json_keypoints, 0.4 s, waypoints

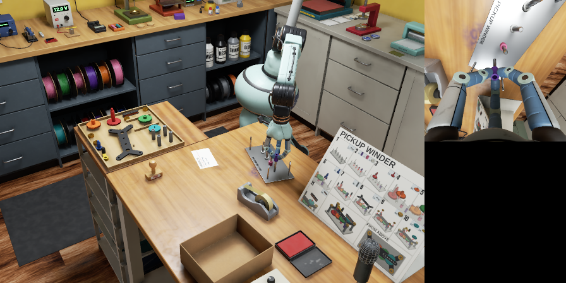R 181 -654 892, 0 0 -100, 74 68 0, 10, tips 0 -13 146, 11 6 147, -11 6 146. Base. Camera 558 -1913 1824, -38 74 -56, 89 46 1
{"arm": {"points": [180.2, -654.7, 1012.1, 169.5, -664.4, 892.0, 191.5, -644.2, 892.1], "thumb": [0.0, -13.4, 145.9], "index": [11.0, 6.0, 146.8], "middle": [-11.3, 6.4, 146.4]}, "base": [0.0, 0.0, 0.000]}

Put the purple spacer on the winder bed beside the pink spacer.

{"arm": {"points": [179.7, -653.8, 1005.4, 172.7, -660.2, 885.3, 187.4, -646.7, 885.4], "thumb": [-1.0, -1.6, 139.9], "index": [0.7, -0.6, 141.3], "middle": [0.2, -2.2, 139.4]}}
